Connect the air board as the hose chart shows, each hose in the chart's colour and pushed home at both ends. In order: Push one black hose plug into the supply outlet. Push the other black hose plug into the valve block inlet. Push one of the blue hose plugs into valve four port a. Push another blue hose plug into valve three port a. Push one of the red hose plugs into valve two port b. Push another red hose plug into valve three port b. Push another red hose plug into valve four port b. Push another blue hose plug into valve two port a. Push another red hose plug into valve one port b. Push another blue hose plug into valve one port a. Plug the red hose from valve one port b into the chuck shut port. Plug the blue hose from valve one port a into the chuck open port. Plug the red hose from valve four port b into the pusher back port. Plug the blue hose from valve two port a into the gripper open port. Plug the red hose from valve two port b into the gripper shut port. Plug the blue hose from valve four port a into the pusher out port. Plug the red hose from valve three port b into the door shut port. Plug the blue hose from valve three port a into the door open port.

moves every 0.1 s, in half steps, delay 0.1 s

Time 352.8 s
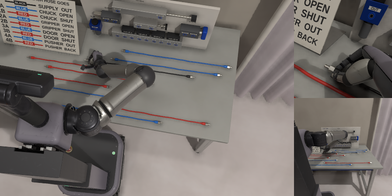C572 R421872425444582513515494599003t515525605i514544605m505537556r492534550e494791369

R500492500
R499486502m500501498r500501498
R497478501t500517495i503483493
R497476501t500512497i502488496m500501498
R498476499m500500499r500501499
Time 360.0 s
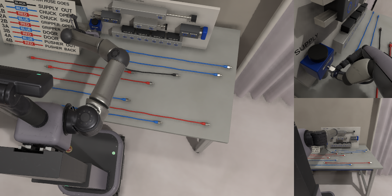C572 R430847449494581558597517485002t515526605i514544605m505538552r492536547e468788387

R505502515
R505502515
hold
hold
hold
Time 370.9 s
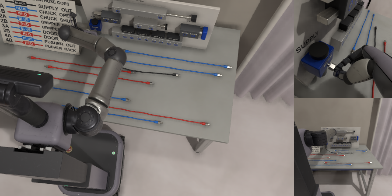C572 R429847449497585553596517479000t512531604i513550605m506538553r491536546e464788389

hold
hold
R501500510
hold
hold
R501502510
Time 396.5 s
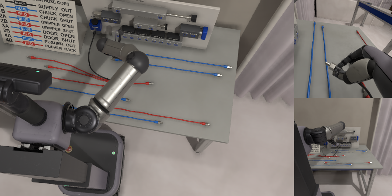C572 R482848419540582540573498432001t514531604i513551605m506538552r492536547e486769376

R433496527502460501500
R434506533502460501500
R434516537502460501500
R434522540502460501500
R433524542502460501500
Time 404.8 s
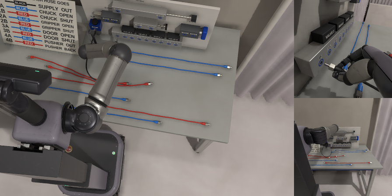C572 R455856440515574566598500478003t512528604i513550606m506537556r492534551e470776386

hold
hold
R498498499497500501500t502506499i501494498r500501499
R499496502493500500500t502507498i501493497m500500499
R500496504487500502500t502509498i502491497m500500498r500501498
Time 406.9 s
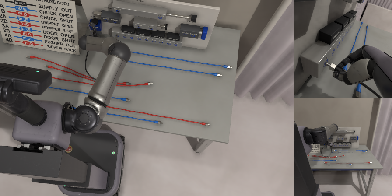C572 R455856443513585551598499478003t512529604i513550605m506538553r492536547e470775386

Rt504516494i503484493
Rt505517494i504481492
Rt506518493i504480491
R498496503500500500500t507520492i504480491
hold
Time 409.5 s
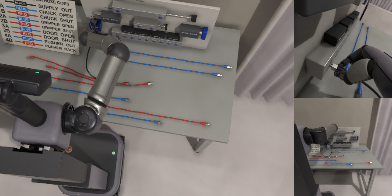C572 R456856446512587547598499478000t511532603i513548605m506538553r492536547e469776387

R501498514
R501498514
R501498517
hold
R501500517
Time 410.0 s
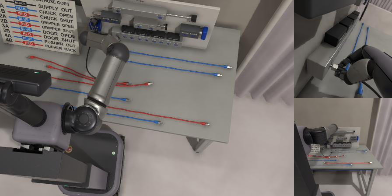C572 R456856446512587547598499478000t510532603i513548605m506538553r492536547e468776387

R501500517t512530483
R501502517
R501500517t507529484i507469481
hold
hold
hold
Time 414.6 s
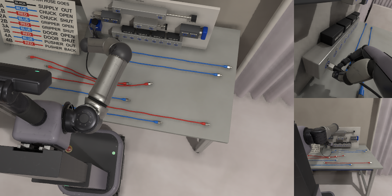C572 R456856444510581557598500483002t513528605i513550606m505537562r492534555e471774386

Rt504532482i506469480
Rt504531483i506470481m500500497
Rt504532483i506469481m500500497r500500498
Rt504531484r500500498
Rt504528486i506471484m500500497r500500498
Rt502521491i504478490r500500498
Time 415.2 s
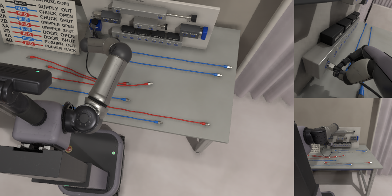C572 R456856444510581557598500483001t513530604i513549605m505537556r492534550e471774386

Rt501514495i502484494m500500498r500500498
Ri503484494m500500498r500500498
R497498501m500500498r500501498
R497498505m500500498
R498498508
R498498511t502516494i502482492m500501499r500501499
R498498511t503520492i503479490
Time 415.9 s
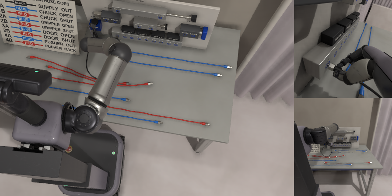C572 R456856444511582557598500482001t512529604i513550605m505537553r492535548e470775386

R500498512t504523490i505476488r500501499
R498498511t505526488i506473486
Rt506529486i506471484
Rt507531483i507468481
R498500511
R498500511503498499500
hold
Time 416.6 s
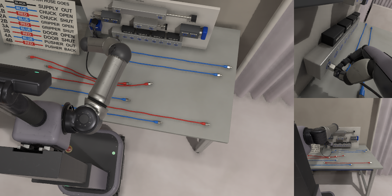C572 R456855445511582557598500482000t512531604i513549605m505538553r492536547e470775386

hold
R497498512
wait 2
R496498514
R496496514
R498496515
R501498514
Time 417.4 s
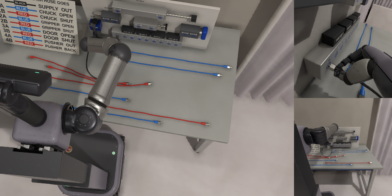C572 R456855445511581557598499483000t511531603i513550605m505538553r492536547e470775386

R501500514
R501502514
R501504514
R499504513
R498504515
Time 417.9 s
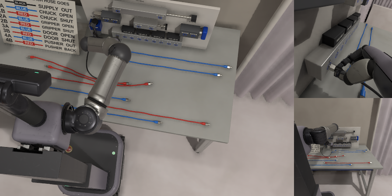C572 R456855445511581557598499483000t511531603i513550605m505538553r492536547e470775386

R495502516
Rt508530484
hold
R498500515
R499500513
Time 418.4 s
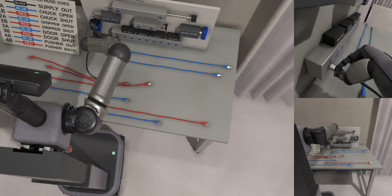C572 R456855445511581557598499483000t511531603i513550605m505538553r492536547e470775386

hold
hold
R499498513
R500498516
hold
R501498514
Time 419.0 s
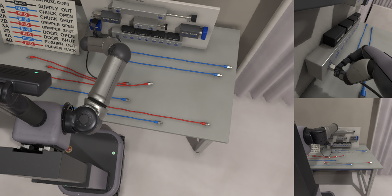C572 R456855446511581557598499483000t512531603i513550605m505538553r492536547e470775386

R501500514
R501502517
R500504516
R497502517t509530484
hold
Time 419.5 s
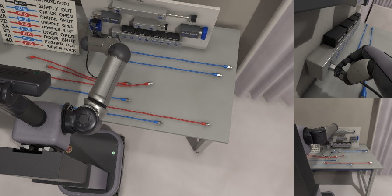C572 R456855446511581557599499483000t511531603i513550605m505538553r492536547e470775386

R497500517
hold
R500500516
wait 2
R499500509
R497502501t507523489i505475487
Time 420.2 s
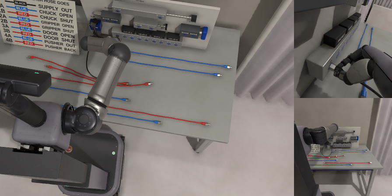C572 R456855446511581557599499483000t512531604i513550605m505538553r492536547e470775386

R497502501t502508497i501491497
R497500498t499499500i500501500
Rt499498500i500502500
R498496499t500497500i500503500
Rt500496500i500503500
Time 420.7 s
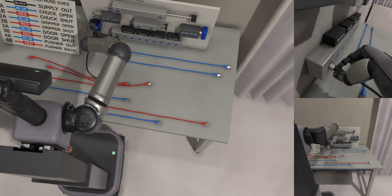C572 R456855445510581558599500483005t512528604i513553606m505538553r492536547e470774386

Rt500493500i499506499m500498503r500499504
Ri499504500m500499503r500498505
Ri500503500m500499506r500498506
Rm500500503r500499505
R498496496t501499501m500500502
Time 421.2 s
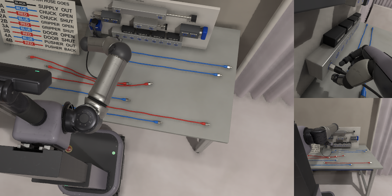C572 R456855445510581558599500483013t512521604i513558605m505536558r492534553e470774386

R497486489m500500502r500500502
R495472481
R496462472500496500500m500500502
R500458469500492500500m500500502e533472480
R508470470500480500500
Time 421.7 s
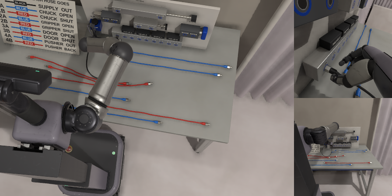C572 R455850441509581558599500485014t513521605i513558605m505536560r492534555e474770384

R519486476500470500500m500500502
R525496478500462500500
R527502479500460500500
R528502480500460500500
R528504480500460500500
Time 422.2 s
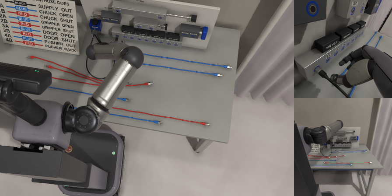C572 R460848437493581558599500512014t513521605i513558605m505536562r492534555e485766376

R528504480500460500500
R528502480500460500500
R527502481500460500500
R525506485501460498500
R522510490501460498500
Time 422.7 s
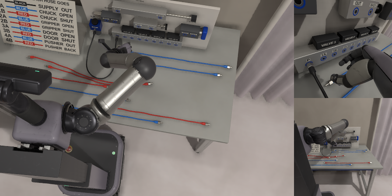C572 R466849433476581554591500541014t513521605i513558605m505536562r492534555e496764364

R518514497501460498500
R518514501502460497500
R517516503502458497500
R517516503504460498500
R515516502503460499500e525524462
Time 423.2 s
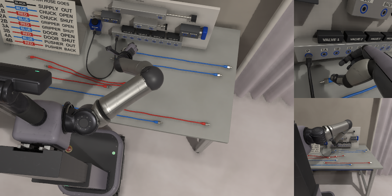C572 R470853433462581545574497567014t513521605i513558605m505536562r492534555e502766356

R516516500503460499500
R515514502501460498500
R515514502502460497500
R513516505502460497500
R508524507503460499500
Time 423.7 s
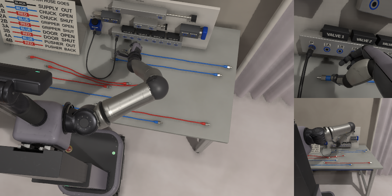C572 R473857433452581533550495586014t513521605i513558605m505536562r492534555e506772350

R501530510503460499500
R496536511500462500500
R493538512500464500500
R494536510500470500500
R498528508501476498500
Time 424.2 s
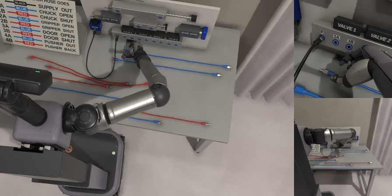C572 R472865435444581518524495597014t513521605i513558605m505536562r492534555e507788347

R499516506501484498500
hold
hold
hold
hold
hold
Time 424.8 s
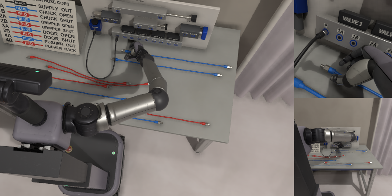C572 R472867436443581515517494598014t513521605i513558605m505536562r492534555e507793346

hold
hold
R496498500
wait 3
R489508503
R481518505
R481522505
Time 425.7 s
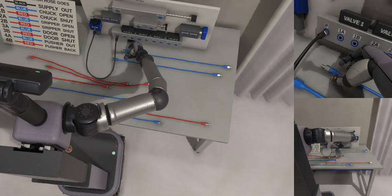C572 R471868436443581514517494598014t513521605i513558605m505536562r492534555e506794347

R485520505
R492514502
R496510500
R498504499
hold
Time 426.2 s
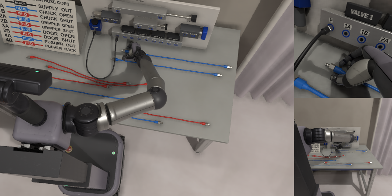C572 R469871437443581515517494598014t514521605i513558605m505536562r492534555e505797348

hold
Rt498504500i500495500
Rt499505500
Ri500494500
Rt498506500i500494500
Rt498505500i500494500
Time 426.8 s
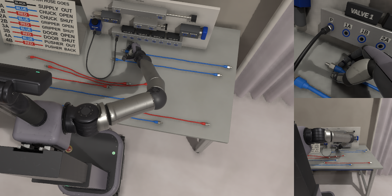C572 R469871437443581514517494598006t515525605i513552606m505536562r492534555e505797348

Rt498506500i501494500
Rt498502499i500497499
Rt499510496i502490496m500500499
Rt500518493i503483493m500500497r500500498
Rt500523491i504479491
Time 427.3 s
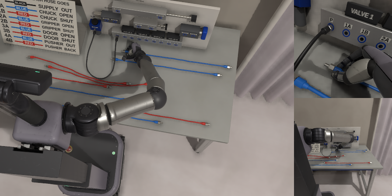C572 R469872437443581514517494598002t515528605i513548605m505536561r492534555e505797348

Ri504480491m500500497r500500497
Rm500500497
Rr500500498
Rm500500497r500500498
hold
Rm500500497r500500498
R498498499
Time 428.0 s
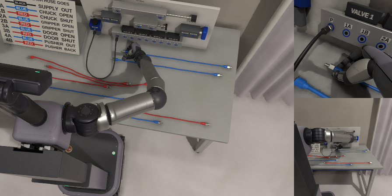C572 R469872437443581515517494598001t515528605i513548605m506537555r492534550e505797348

R503486495
R509472489500502500500t501521491m500501499r500501498
R512462484500512500500t501515494i503486494m500501499
R511462481499524502500t500510497i501491497m500501499
R511464481499536502500r500501499
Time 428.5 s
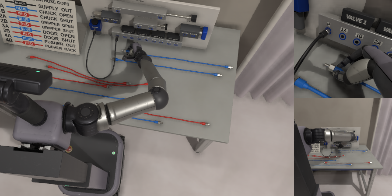C572 R471866434444581519526494597002t514528604i513549606m506538553r492535548e507789347

R511466481499540502500t501510497
R514468480499542502500r500501499
R517470480497542501500t501511497i502489496
R515470479497542501500e501460494
R515472479498542499500t501513496i502487495
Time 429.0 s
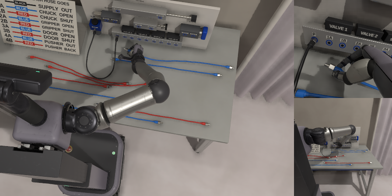C572 R474859431451580534552496585002t514528605i513549606m506538553r492536546e507774349

R518476481498542499500t501511497i502489496
R525482482498542499500t501510497i502490497
R532484486499542502500
R537488485499542502500
R539490486499542502500i501490496
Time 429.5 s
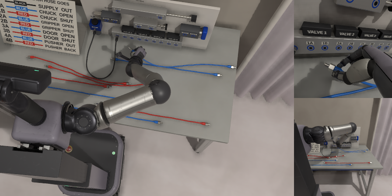C572 R481855428464580547576497565002t514528605i514549606m506538553r492536546e508771346

R537492485499542502500
R535490488498542499500
R535490488498542499500
R537488489500542500500
R539490489499542502500
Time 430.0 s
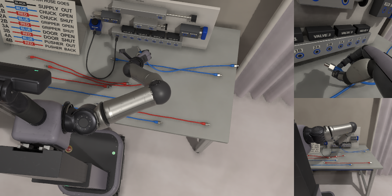C572 R491853425481580556594498534002t514528605i513549605m506538553r492536546e507770346

R541490490499542502500
R545492492500540500500
R558496497500536500500
R572500501500534500500
R582504503497532501500
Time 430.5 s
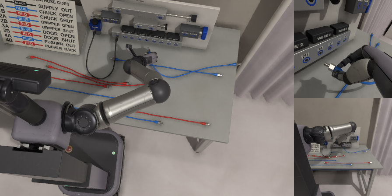C572 R502853424496581559600499509002t514528605i513549605m506538553r492536546e507770347

R584506504497530501500
R582506507498530499500t502510497
R575506510500528500500
R553506520500522500500
R527506525500516500500
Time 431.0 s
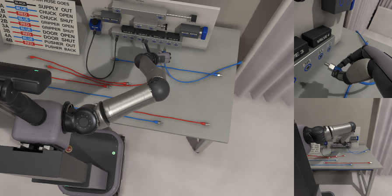C572 R520854426508581558599500487002t515528605i513549605m506538553r492536546e506770350

R506504522
hold
hold
hold
hold
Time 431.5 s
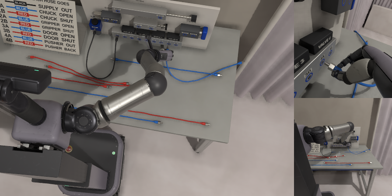C572 R521855429510581558599500484002t515528605i513549605m506538553r492536546e504770354

hold
R499502502
R499504506
R500504507
R500500507
R500498507
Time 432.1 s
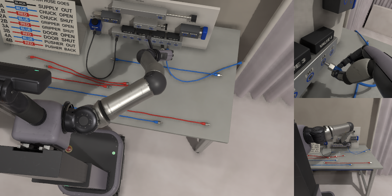C572 R521856430510581557599499484002t515528605i513549605m506538553r492536546e503771355

R500498507
R500496507498498499500
R499496506497496501500
R500494507497496501500
R500494507497496501500
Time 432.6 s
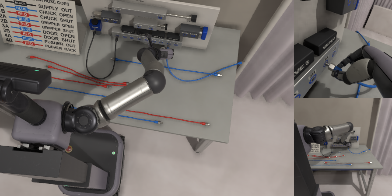C572 R522856432509582557599500486002t515528605i513549605m506538553r492536546e503770356

R502494508497496501500t501511496
R499494509t502513495i502488495
Rt502515495i502485495
Rt503517494i503483493
Rt503518493i504481492
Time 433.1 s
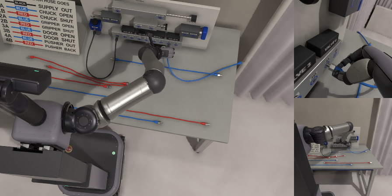C572 R522855432507583556599500487001t515529604i513549606m506538553r492536546e503770356

Rt503520492i504479490
hold
hold
Ri504480491
hold
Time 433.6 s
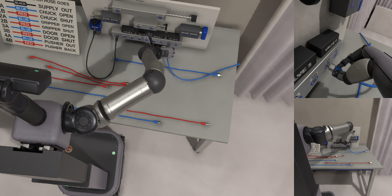C572 R522855432507583556599500487001t515529604i513548605m506538553r492536546e503770356

hold
hold
hold
hold
hold
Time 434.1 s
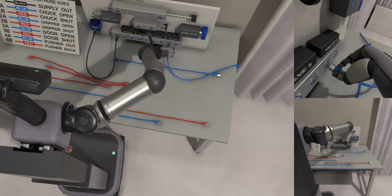C572 R522855432507583556599500487001t515529604i513548605m506538553r492536546e503770356

hold
hold
hold
hold
hold
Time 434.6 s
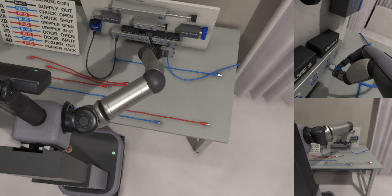C572 R522855432507583556599500487001t515529604i513548605m506538553r492536546e503770356

hold
hold
hold
hold
hold
